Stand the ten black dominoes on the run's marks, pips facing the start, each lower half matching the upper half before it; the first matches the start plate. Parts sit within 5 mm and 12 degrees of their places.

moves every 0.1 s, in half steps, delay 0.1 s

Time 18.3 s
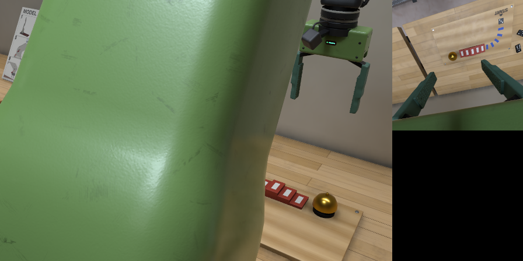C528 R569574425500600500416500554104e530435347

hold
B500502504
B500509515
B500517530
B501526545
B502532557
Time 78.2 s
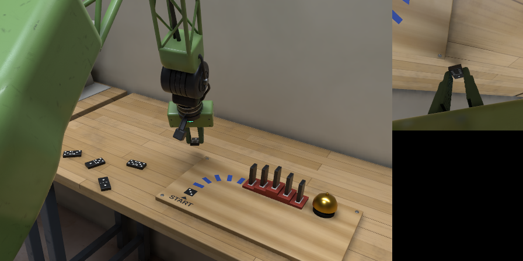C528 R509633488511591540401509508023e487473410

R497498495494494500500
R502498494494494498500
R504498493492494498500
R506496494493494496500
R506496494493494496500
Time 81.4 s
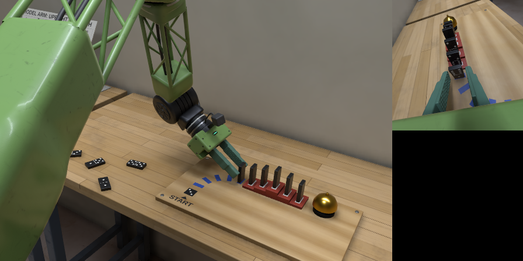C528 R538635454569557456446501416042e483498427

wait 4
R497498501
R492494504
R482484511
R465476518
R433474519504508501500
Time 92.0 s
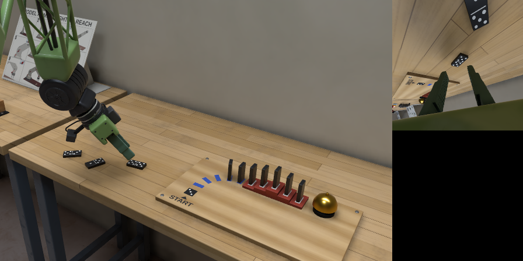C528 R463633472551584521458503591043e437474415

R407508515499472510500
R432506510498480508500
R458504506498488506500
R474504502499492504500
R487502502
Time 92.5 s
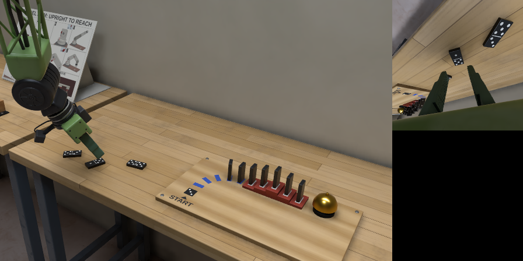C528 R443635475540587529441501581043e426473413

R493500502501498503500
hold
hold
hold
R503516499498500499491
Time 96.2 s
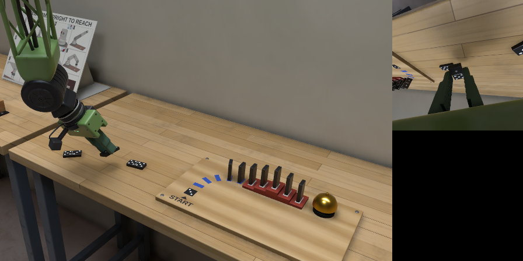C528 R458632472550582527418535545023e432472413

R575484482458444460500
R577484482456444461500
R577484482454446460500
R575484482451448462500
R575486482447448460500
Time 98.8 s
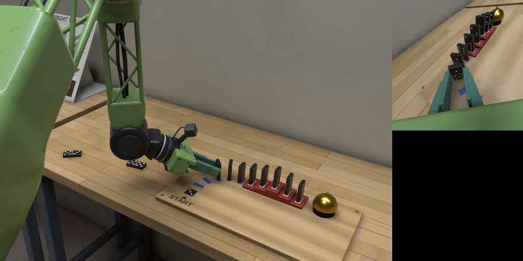C528 R525635458585548519521501402031e468490426

hold
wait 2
R498500499
R492496500
R478488495
R462480494500502500500
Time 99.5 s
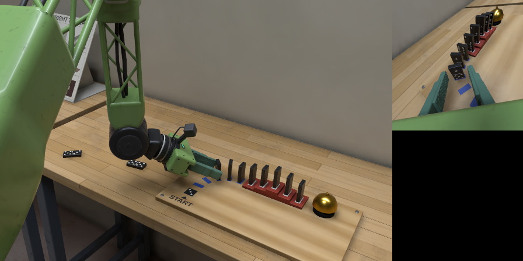C528 R523634458585548519521501402043e466489425

R437474499499508502500
R420476508501516504500
R411486522501526509500
R410498532500534513500
R409506536502536513500
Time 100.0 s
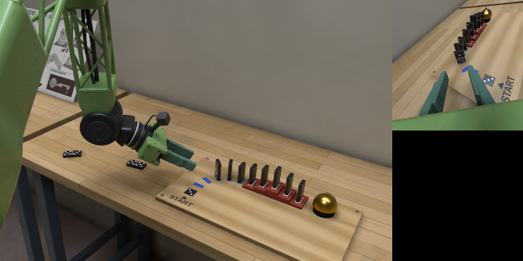C528 R504629460585552507507502400043e449485424

R406510538503536516500
R406514538503538518500
R409514536502536520500
R421514530500530519500
R436512524501524517500
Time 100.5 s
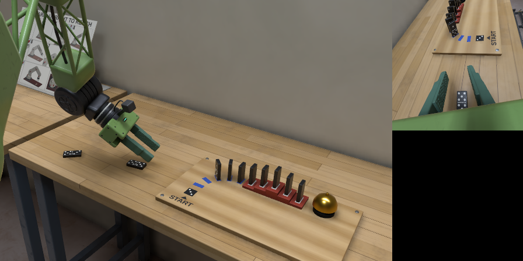C528 R479632470574565481473503404043e437491426

R457508516500516513500
R476504509500510508500
R490502505501506504500
R495502503
hold
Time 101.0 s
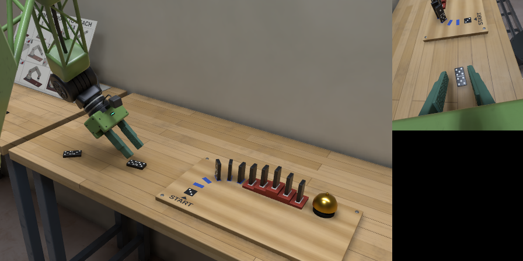C528 R471634473566571473462500408043e435493427

hold
hold
hold
R500512500500500500491
R500526500
R500534500
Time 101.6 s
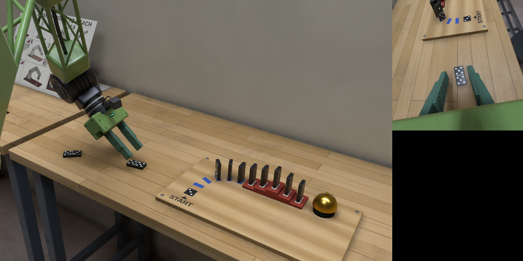C528 R470637473566571473462500408034e435495428

R501532498
R501526498
R500518500
R499508502
R499504502499500502500
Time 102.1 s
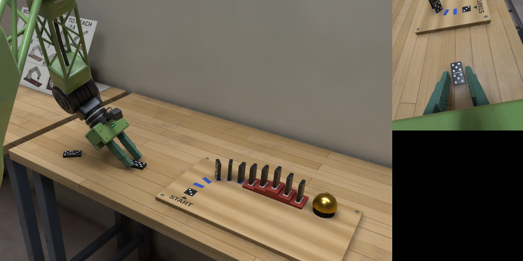C528 R470642473566571473462500408034e435499430

R500502500
hold
R500500500500500500481
hold
hold
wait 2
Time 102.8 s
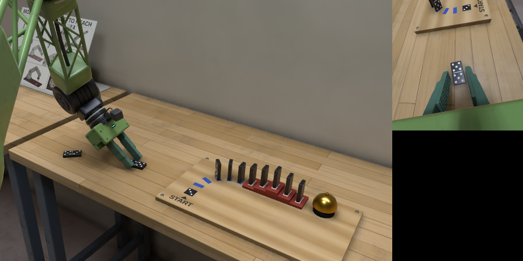C528 R470643473565571473462500408033e435499431

hold
hold
hold
hold
R500492500
R500482500
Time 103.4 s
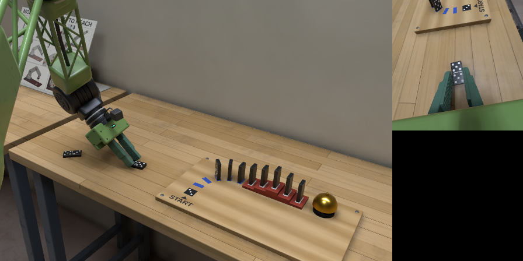C528 R470642473565571473462500408023e435499430

R500470500
R500462500
R501466498
R501476498
hold
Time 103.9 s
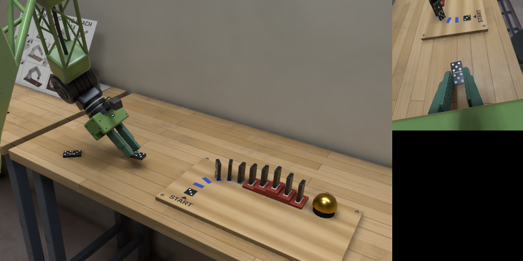C528 R471634473565571473462500408023e436493427

R500496500
hold
hold
R501500498501502503500
R504500495506506506500
R510500488514516517500
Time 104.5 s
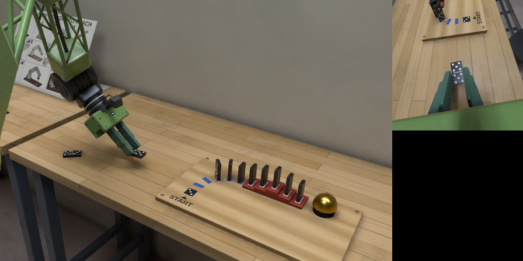C528 R471634473563573473460501408023e437491426

R514500481523528528500
R517494478535542536500
R515488478544552541500
R512484481545556544500
R509484486542556540500
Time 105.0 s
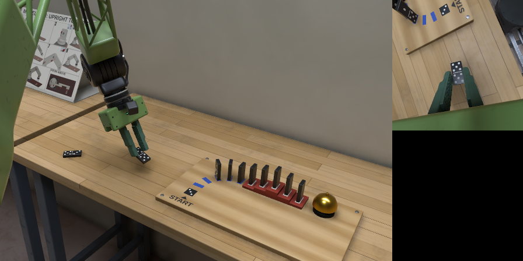C528 R475632467527595483427509433023e455475416

R500484492537552537500
R495486494532546533500
R507484498531548527500
R528482498536554520500
R550482493539562510500
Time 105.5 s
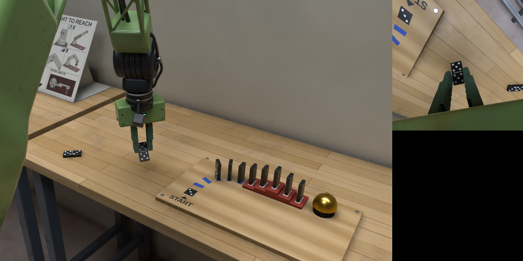C528 R477628466499600509403502476023e469463406

R566486485537568501500
R557490486534564500500
R538496491530554503500
R532500491529550503500
R534500492531552501500
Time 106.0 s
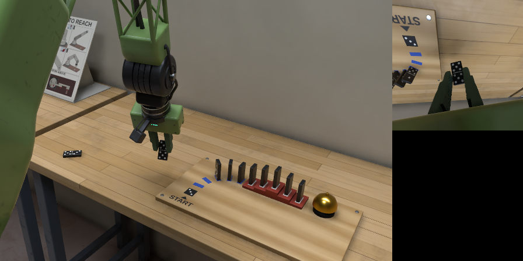C528 R489626463508593535404499527023e475459401

R537500491533554496500
R547506483527548488500
R557508472519544481500
R566508462514548475500
R570510459512548470500
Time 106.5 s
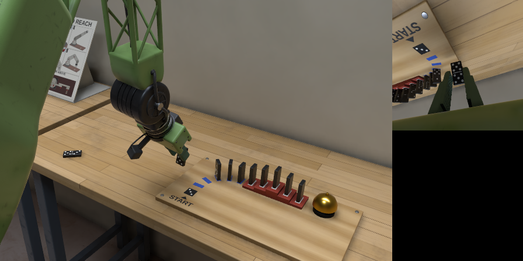C528 R504627457540579546428496569023e474463405

R567520475510536476500
R556528495507522483500
R538530506503512490500
R518528508
R506522506
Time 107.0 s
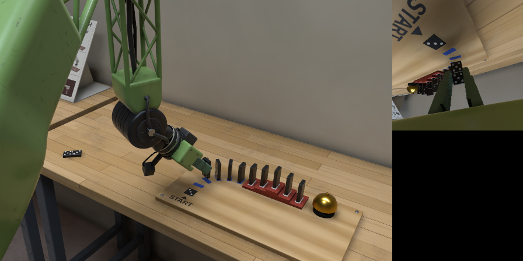C528 R516633455558570540443501582023e476474414

R501514503
R500506500
R500502500
hold
hold
R500500500500500500519
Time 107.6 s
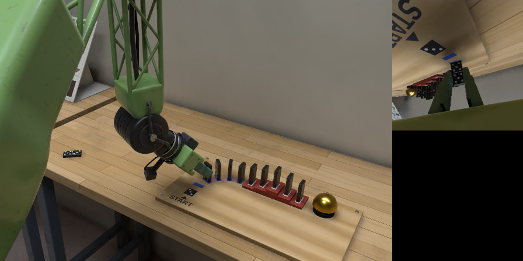C528 R517635455558571540442501582023e477476415

hold
hold
hold
hold
hold
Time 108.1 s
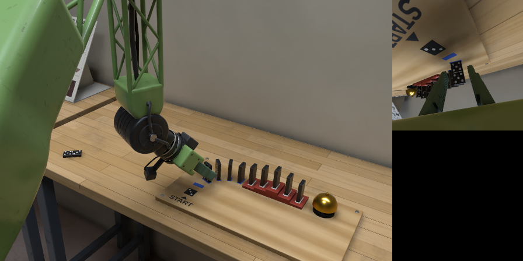C528 R517635455558571540442501582043e477476415

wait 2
R497496497
R493490496
R483478488
R467470485499496502500
R437472501493480510500
R413484523486462517500
